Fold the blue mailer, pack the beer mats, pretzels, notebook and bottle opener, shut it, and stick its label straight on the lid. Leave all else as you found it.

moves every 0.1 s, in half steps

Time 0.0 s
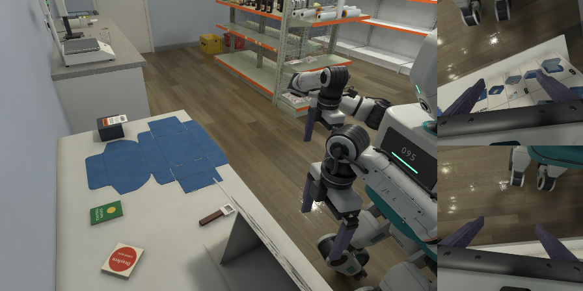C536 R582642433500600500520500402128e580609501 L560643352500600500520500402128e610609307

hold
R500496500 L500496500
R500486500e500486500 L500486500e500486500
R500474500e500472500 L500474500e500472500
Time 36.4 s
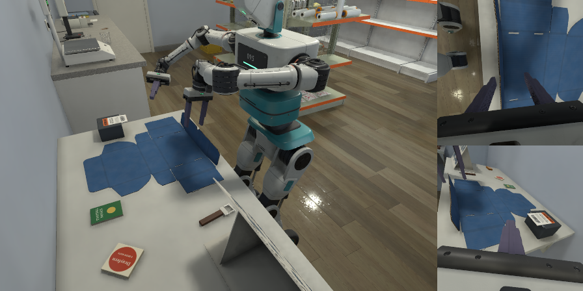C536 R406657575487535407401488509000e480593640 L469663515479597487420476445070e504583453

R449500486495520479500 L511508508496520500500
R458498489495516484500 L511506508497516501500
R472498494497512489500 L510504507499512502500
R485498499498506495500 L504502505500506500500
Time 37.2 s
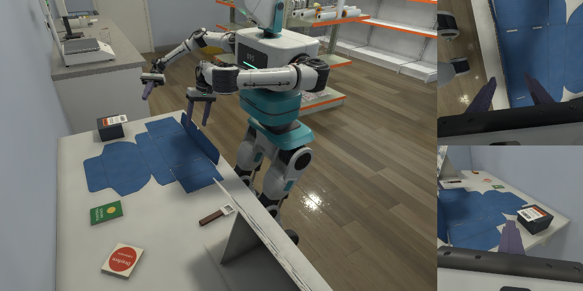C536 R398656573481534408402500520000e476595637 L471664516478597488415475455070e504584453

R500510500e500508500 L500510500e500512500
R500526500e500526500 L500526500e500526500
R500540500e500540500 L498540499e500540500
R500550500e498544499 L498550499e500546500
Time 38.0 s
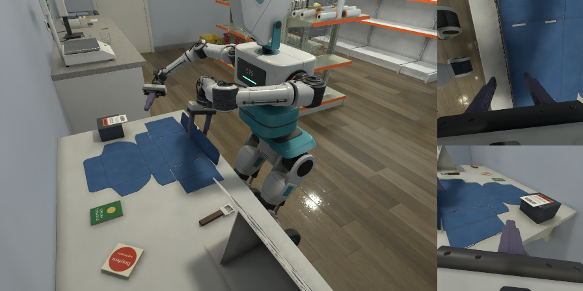C536 R398673573481534408402500520000e475611637 L471681516478597488415475455070e504599453

R500510500 L500510500
hold
hold
hold
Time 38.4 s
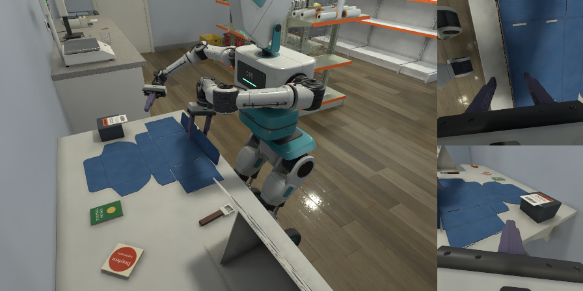C536 R398674573481534408402500520000e476613637 L471682516478597488415475455070e504601453

hold
L500500500500500500460
L500500500500500500460
L500500500500500500460
L500500500500500500460
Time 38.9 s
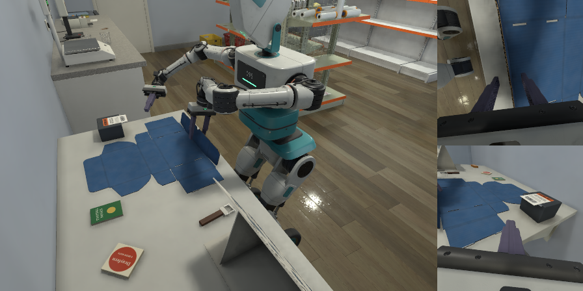C536 R398674573481534408402500520000e476613637 L471682516478597488415475455044e504601453

L500500500500500500460
L500500500500500500470
hold
hold
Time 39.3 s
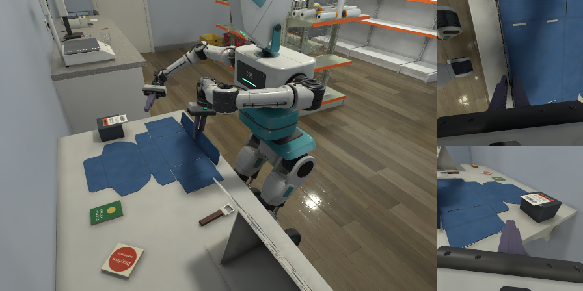C536 R398674573481534408402500520000e476613637 L471682516478597488415475455004e504601453

hold
hold
hold
hold
L504494500
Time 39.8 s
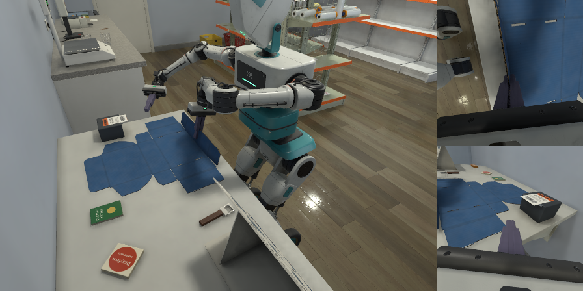C536 R398674573481534408402500520000e476613637 L471682516478597488415474455002e504601453

L509486500502500496500
L509474500505500496500
L512464499505500496500
L515460497505500496500
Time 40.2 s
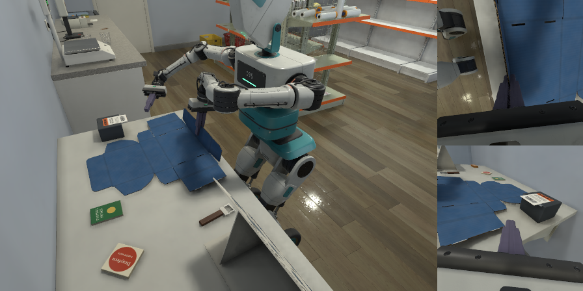C536 R398674573481534408402500520000e476613637 L474675516481598491414479454002e505599451

L519460494505500496500
L520460493506500494500
L517460493506500494500
L514462494506498497500
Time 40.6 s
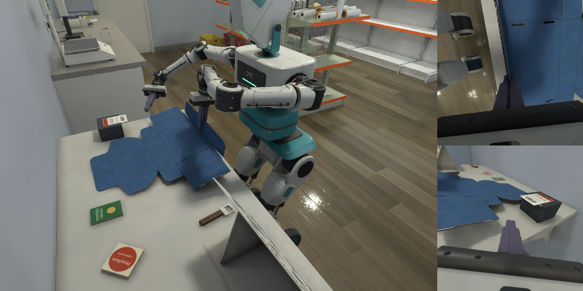C536 R398674573481534408402500520000e476613637 L477666515484599495413484454002e507596446

L516462495506498497500
L518462492509498496500
L522464489509498496500
L524466486506498497500
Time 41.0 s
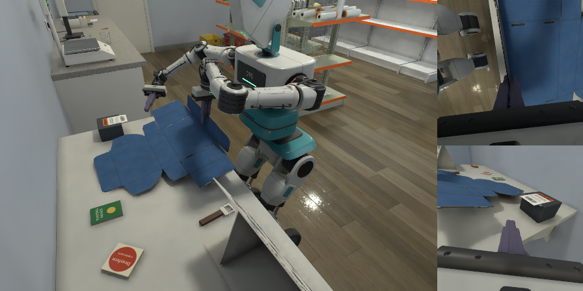C536 R398674573481534408402500520000e476613637 L482658513487599501413489452002e509594440

L523466483506498497500
L524466481506498497500e518486467
L526468482506498497500e520486467
L523472483506500497500e519492469
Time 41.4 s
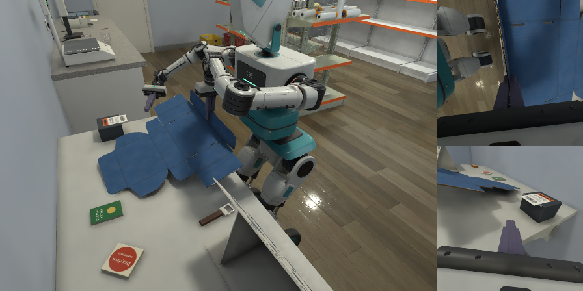C536 R398674573481534408402500520000e476613637 L487651509489599506413493450002e513591433

L518476483506500497500
L515478485506500497500
L514484491
L506492497
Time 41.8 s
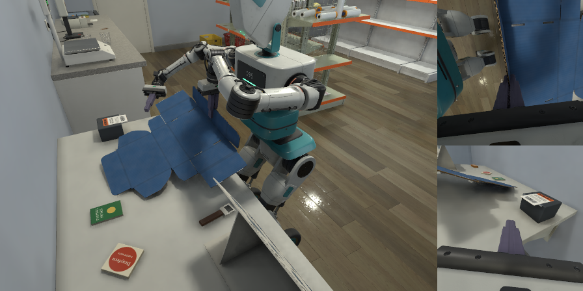C536 R398674573481534408402500520000e476613637 L491647506490599510413497451002e517591428

hold
L500500500
hold
R501500498
R500504491497496501500
R501506480497492501500
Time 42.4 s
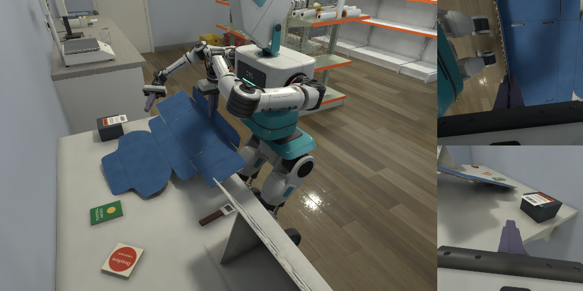C536 R398674573482534408402500519000e475613637 L491647506491599510413497451002e517590428

R501510464496488500500 L500500500503498499500
R501510453494484499500
R502510446493482501500 L500500500500500500500
R502510446495482502500
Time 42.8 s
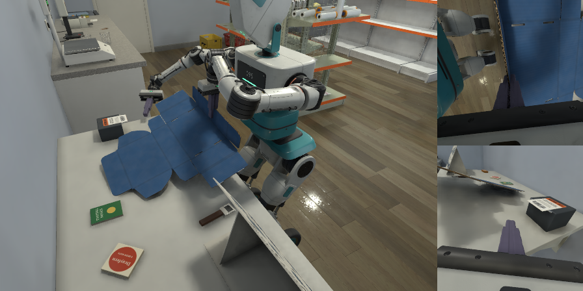C536 R399676563493529405400500508000e468619629 L491647506491599510413497450002e517591427

R506510446495482502500
R509508446493480501500
R511508449494482499500
R515508451496486500500
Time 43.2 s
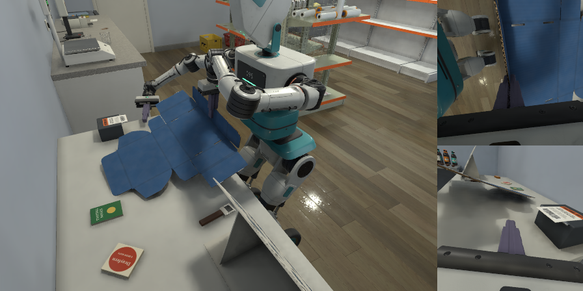C536 R400678551507525403400500493000e461625619 L491647506491599510413497450002e517591428

R516506449496488500500
R517504448496488498500
R520506447496486498500
R521506448496486500500
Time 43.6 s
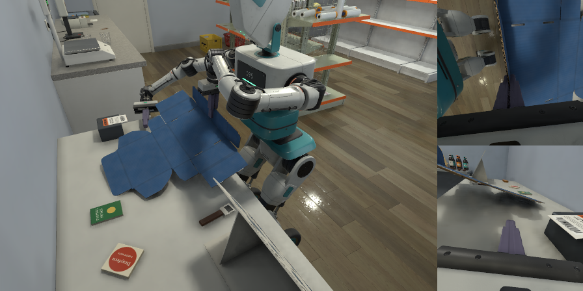C536 R404680539517522404401500483000e458628612 L491647506491599510413497450002e517591428

R521504448496488500500
R522502451497488501500
R524502452498488499500e488502471
R524500452498488499500e487502470
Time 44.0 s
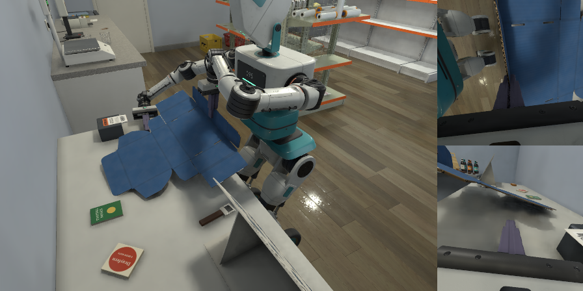C536 R409680528526519405404500473000e456630605 L491647506491599510413497450002e517590428

R525500450498488499500e490504472
R525500450498488499500e490504472
R525500450498488499500
R525500450500488500500
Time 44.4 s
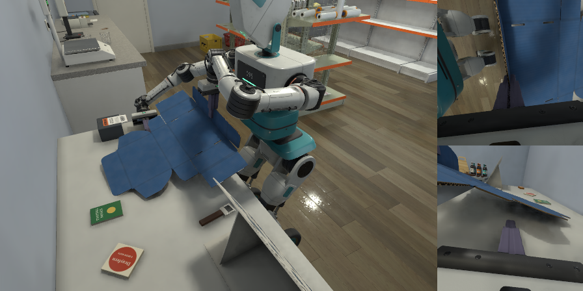C536 R415680517535518408407500464000e453631599 L491647506491599510413497450002e517591428

R524500452499490502500
R523500453497490501500
R525500454498490499500
R523500458501490498500
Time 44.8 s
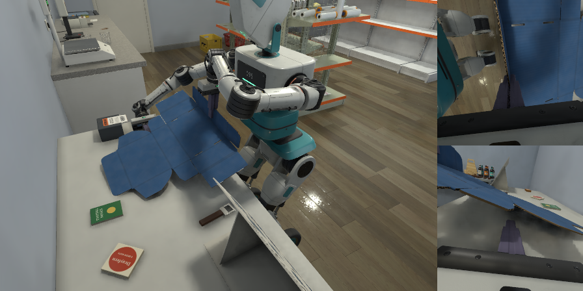C536 R420680506543517411410500457000e452632592 L491647506491599510413497450002e517591428

R515500467500492500500
R511500476500494500500
R507500488
hold
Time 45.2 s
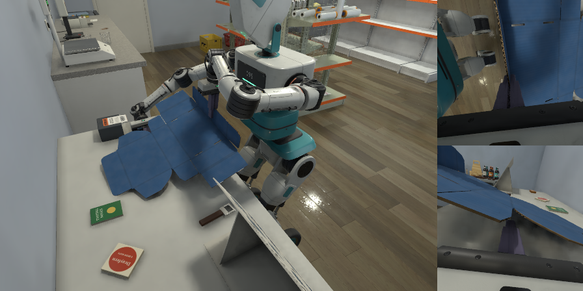C536 R423680501547517413412500452000e451633587 L491647506491599510413497450002e517591428

hold
hold
hold
R502500501
hold
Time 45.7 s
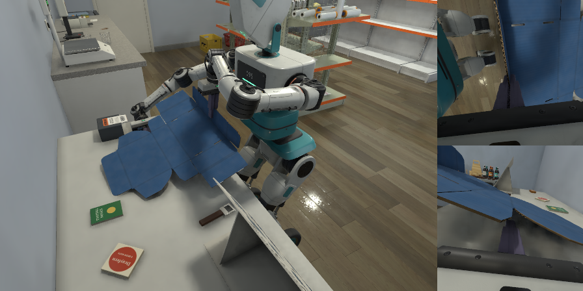C536 R423680501547517413412500453000e451633587 L491647506491599510413497450002e517591428

hold
hold
L500506500499500502500
L502514501496500503500
L503522504495500504500
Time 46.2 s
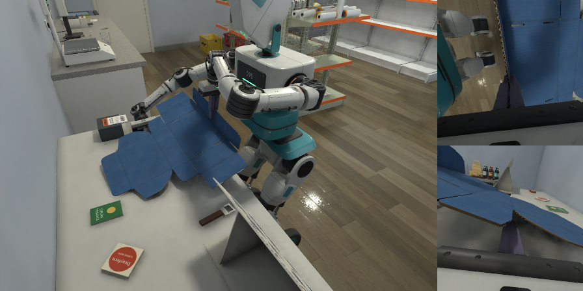C536 R423680501547517413412500453000e451633587 L491649506489599508413495450002e516591428

L503526504494500506500
L503530504493500508500
L504532502492502507500
L504532502492502507500
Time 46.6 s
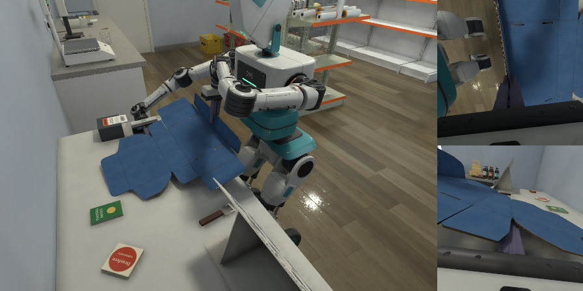C536 R423680501547517413412500453000e451633587 L491656507484599502414487451002e514592431

L503532504492500507500
L501532503491500509500
L499530502491502509500
L501530503492502507500
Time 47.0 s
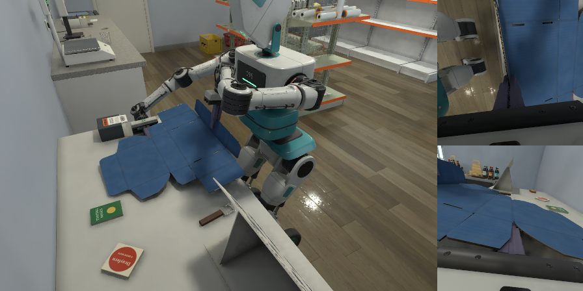C536 R423680501547517413412500453000e452633587 L492663507477597496415478453002e512592435

L503532504491500504500
L504534502490500506500
L504532500491502509500
L504532500492502507500
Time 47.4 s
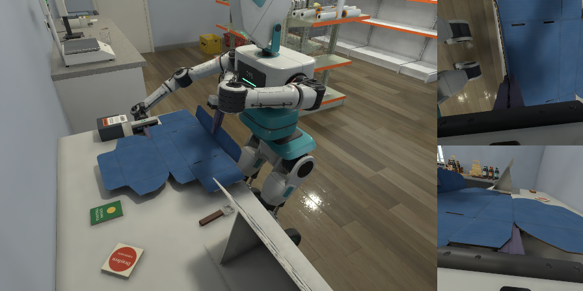C536 R423680501547517413412500453000e452633587 L492670508471595490416470454002e509594440

L504534502492500507500
L504534502492500507500e488502535
L504530500492500507500
L503520499493500505500
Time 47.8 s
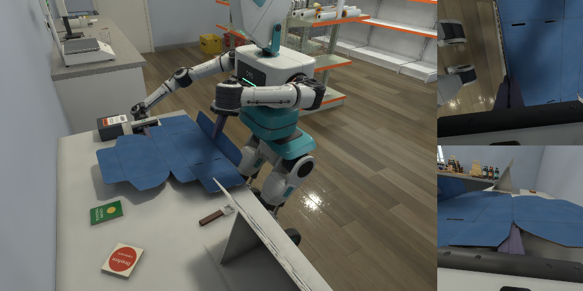C536 R423680501547517413412500453000e452633587 L493677508465592484419462456002e507595446

hold
L500502500
hold
hold
hold
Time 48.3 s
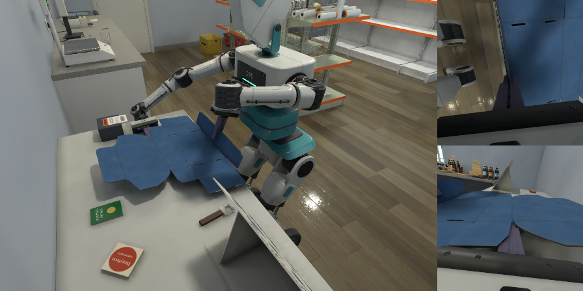C536 R423680501547517413412500453000e452633587 L493678508465592483419461456002e506595448

L500506500500500496500
L500512500500500491500
L500512500500500491500
L497510501502500492500
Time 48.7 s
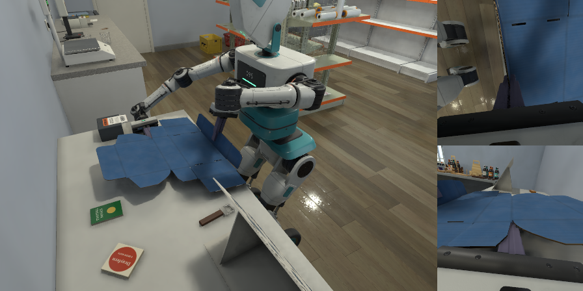C536 R423680501547517413412500453000e452633587 L493680508469594484417465456002e506597447

L500512500502502492500
L500512500501502494500
L500506500500500496500
L500502500
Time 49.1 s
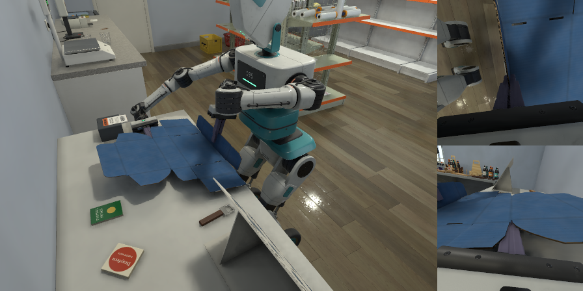C536 R423680501547517413412500453000e452633587 L492682508473595486416470455002e507599445

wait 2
L500502500500500500540
L500502500500500500540
L500502500498500499540
L500502500500500500540
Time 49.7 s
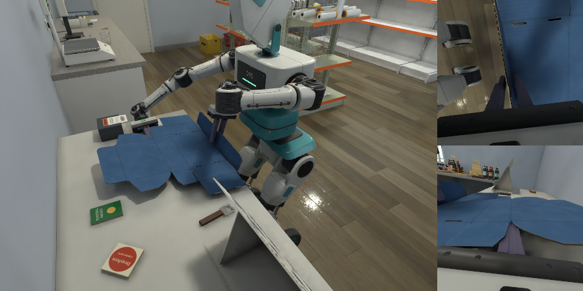C536 R423680501547517413412500453000e452633587 L492682508474595485416470455032e507599446

L500500500500500500540
L501500498500500500539
hold
hold
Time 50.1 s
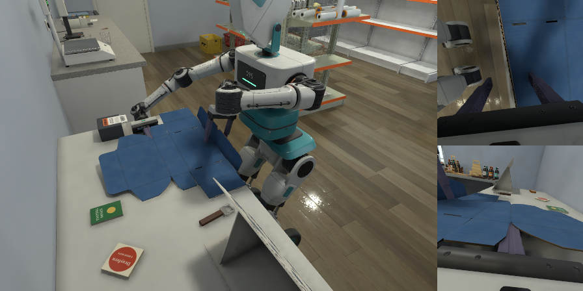C536 R423680501547517413412500453000e452633587 L492682508474595485416470455090e507599445

hold
hold
L504492502
L508480507
L511466508
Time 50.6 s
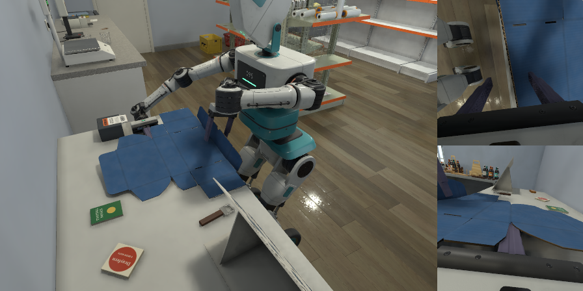C536 R423680501547517413412500453000e452633587 L494679509474595486416470455090e507598446

L515454510
L513450509500498500500
L509456505502492501500
L500460500504486505500
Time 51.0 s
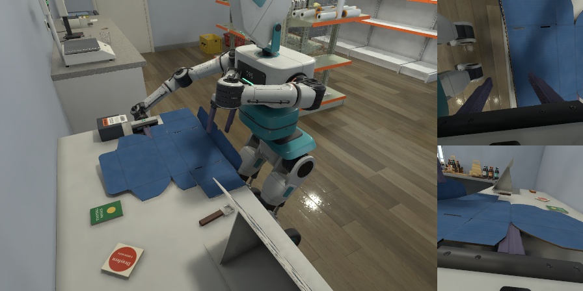C536 R423680501547517413412500453000e452633587 L496669511473595486418470451090e507593446

L495462497506482506500
L491468495506478506500
L491476495506478506500
L492482498508478507500
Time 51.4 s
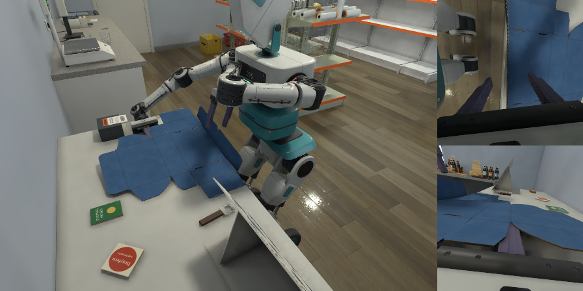C536 R423680501547517413412500453000e452633587 L494662510471595486429469437090e508590445

L492490498508478507500
L490498497506478506500
L488500496506478506500
L490500497508478507500
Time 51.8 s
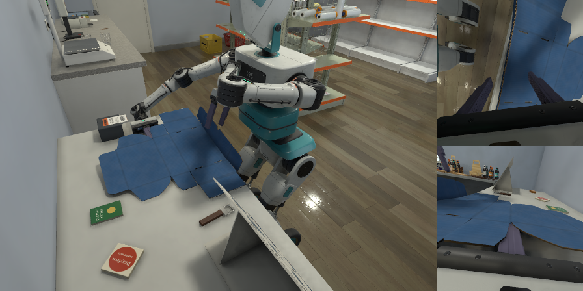C536 R423680501547517413412500453000e452633587 L492661509469594486442470424090e509590444

L490502497507478508500
L488502496505478507500
L488502496506478506500
L489502494508478507500
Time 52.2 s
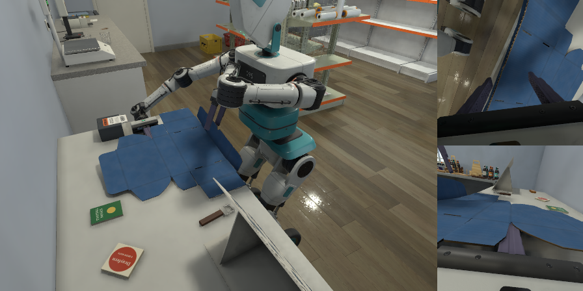C536 R423680501547517413412500453000e452633587 L490662508467593485458471414090e509591443

L487504495508478507500
L487504495508478507500
L487504495506478506500
L488506493506480506500e501498498
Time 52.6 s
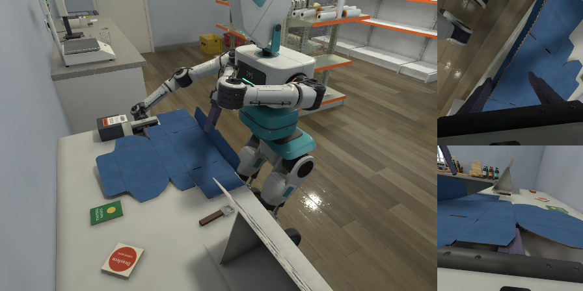C536 R423680501547517413412500453000e452633587 L487663507465592485475475407090e509592443

L488506493507478508500
L486504492507478508500
L485504494506478506500
L483504493508478507500
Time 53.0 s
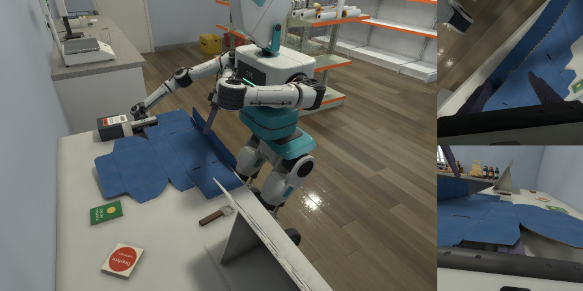C536 R423680501547517413412500452000e452633587 L484664506463591483492479403090e509592442

L485506494508478507500
L486510492508478507500
L485514494507478508500
L485518494505478507500
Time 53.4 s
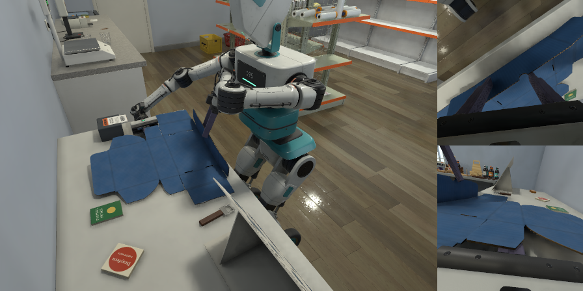C536 R423680501547517413412500452000e452633587 L481666505461591483508485402091e509595441

L481520492505476507500
L477524488509470509500
L471530482511464513500
L466536479512456516500
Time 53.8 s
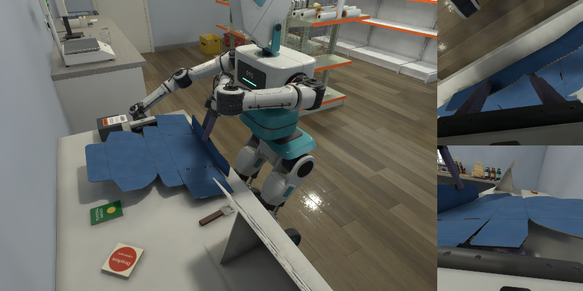C536 R423679500549517415413501450000e451633584 L480672505463591482513486402094e508598443

L463538476515450519500
L459536471517446523500
L454534468518442526506
L448540465518440526500
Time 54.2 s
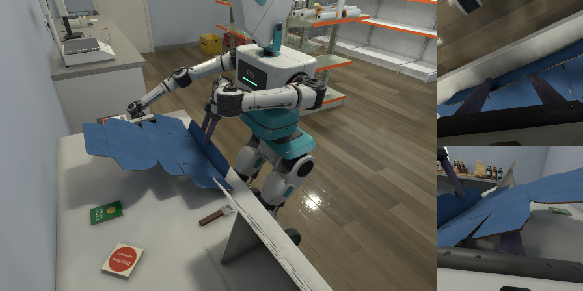C536 R423677500551519416414503449000e450631582 L479676505463591480522487403094e507600445

L447546464519440524500e503546486
R491500491496504498500 L511502508499512493514e500498500
R488470489 L546468534490542481504
hold
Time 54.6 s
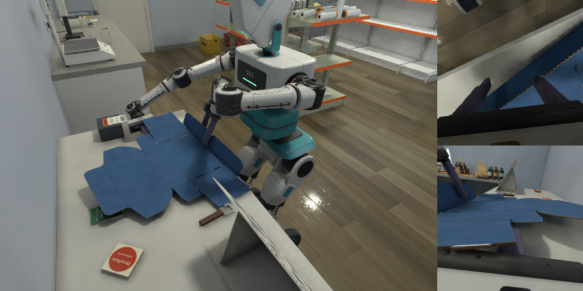C536 R423677500552520417415504448000e450631581 L479676505463591479521487403106e507600445

L500504500
hold
hold
L503500499500506500505
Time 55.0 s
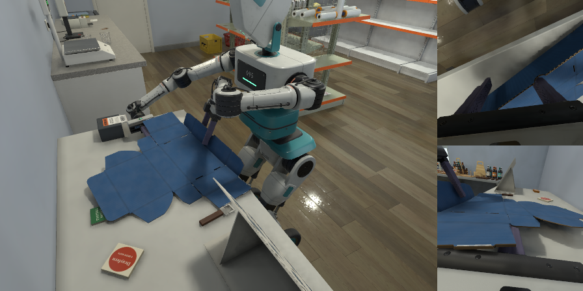C536 R422677499551519416414503449000e450631582 L479676505463591480521487403094e507600445

L501500498498510499500
L502498496495514497500
L502498496493520496500
L503498495493522496500
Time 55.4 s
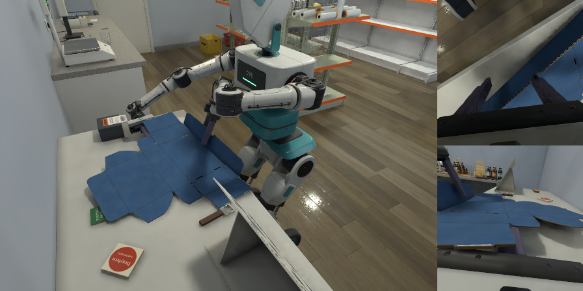C536 R422677499551519416414503449000e450631582 L479676505463591481509483402094e507599444

L506498494494524494500
L507500492494524494500
L504500493493524496500
L503498495493524496500
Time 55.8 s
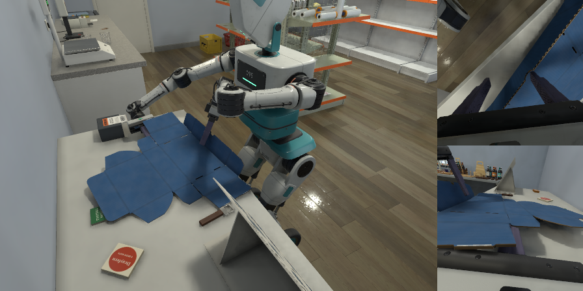C536 R422677499551519416414503449000e450631582 L480675503462591484489478403099e508597441

L504498493494524494500
L504498493494524494500
L504498493493524496500
L503498495493524496500
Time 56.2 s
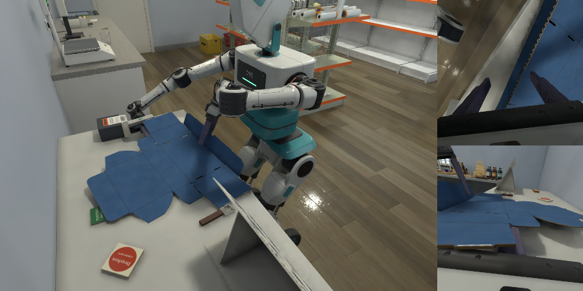C536 R422677499551519416414503449000e450631582 L481675502463592486470474408099e510596438

L503500495493524496500
L505500496491524495500
L505498496492524493500e506484494
L506498494494522494500
